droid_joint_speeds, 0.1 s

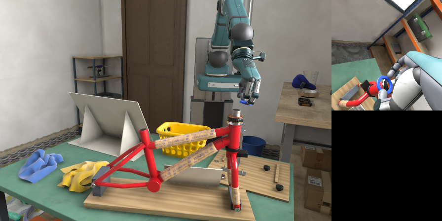R joints 2 40 79 24 -10, 748 -11 1071, 0 -10 -99, 99 11 -1, 19, tips 17 23 107, 17 69 108, 6 45 63. Torso joints 702. Base. Camera 1470 -212 1234, -97 -6 -26, -6 100 2

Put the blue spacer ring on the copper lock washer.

[0.14, 0.29, -0.80, 0.48, 0.03, 0.96, 0.000, 0.000, 0.000, 0.000, 0.000, 0.000, 0.000, 0.000, 0.000, 0.000, 0.000, 0.000, 0.00]
